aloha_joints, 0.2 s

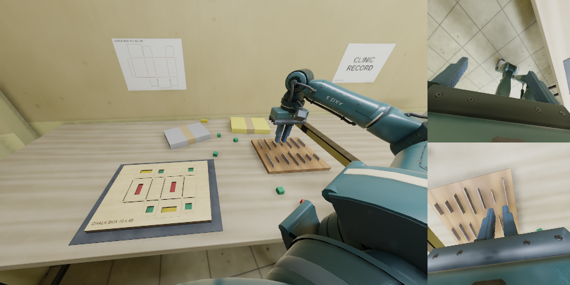R joints 101 94 -85 102 -87 105 -143, 336 -518 128, 0 0 -100, 49 87 0, 15. L joints 77 80 -60 118 -84 106 -125, 360 369 127, 0 0 -100, 30 -95 0, 110. Torso joints 330. Base. Head -34 35. Camera 102 -50 426, 68 -46 -57, -56 -83 0
[1.350, 1.395, -1.051, 2.058, -1.465, 1.853, -2.173, 1.00, 1.758, 1.646, -1.487, 1.783, -1.527, 1.836, -2.488, 0.14, 0.330, 0.000, 0.000, 0.000, -0.598, 0.603]

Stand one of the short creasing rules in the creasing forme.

[1.350, 1.396, -1.051, 2.058, -1.465, 1.854, -2.173, 1.00, 1.719, 1.668, -1.516, 1.791, -1.540, 1.770, -2.503, 0.14, 0.330, 0.000, 0.000, 0.000, -0.598, 0.603]
